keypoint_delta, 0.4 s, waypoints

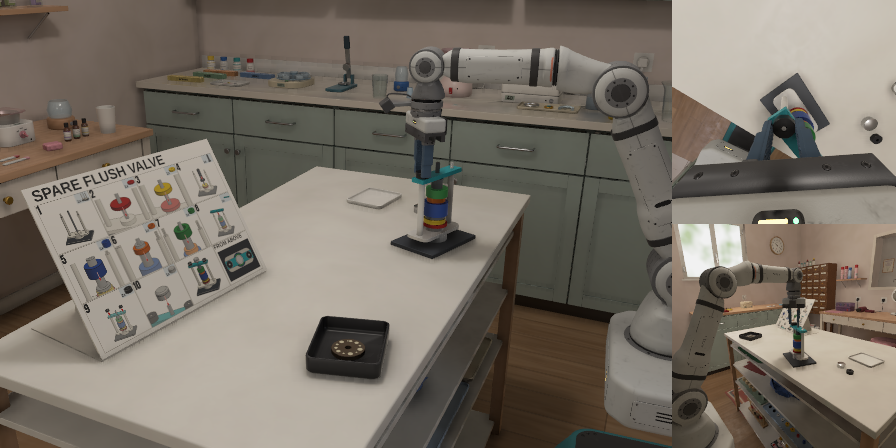R 189 410 1413, -1 100 -1, -27 1 96, 28. Base. Camera 597, 0 35 93, 100 0 0

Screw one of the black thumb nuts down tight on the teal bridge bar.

R500500500504500483496501517 B500500500
